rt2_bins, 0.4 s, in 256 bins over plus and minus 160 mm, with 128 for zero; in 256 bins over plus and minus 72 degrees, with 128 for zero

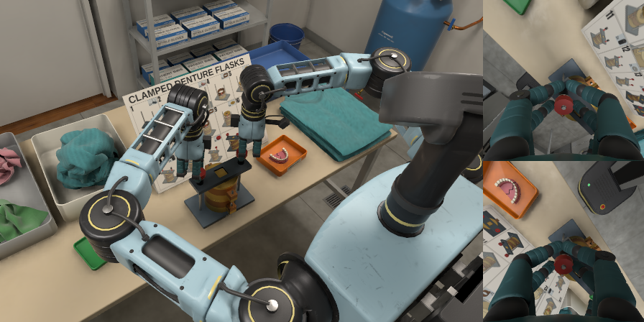R 476 -79 182, 1 0 -100, -76 65 0, 0, tips 19 -7 128, 19 5 126, -19 20 132, -19 -20 132. L 507 82 181, -1 0 -100, 74 -67 0, 0, tips 19 11 127, 19 -6 125, -19 -21 130, -19 21 131. Base. Camera -21 401 900, 50 -46 -74, -62 -78 7

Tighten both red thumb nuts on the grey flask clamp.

0 125 140 128 128 127 41 255 128 128 128 128 128 128 128 128 128 128 128 128 131 115 128 128 129 40 255 128 128 128 128 128 128 128 128 128 128 128 128 128 128 128
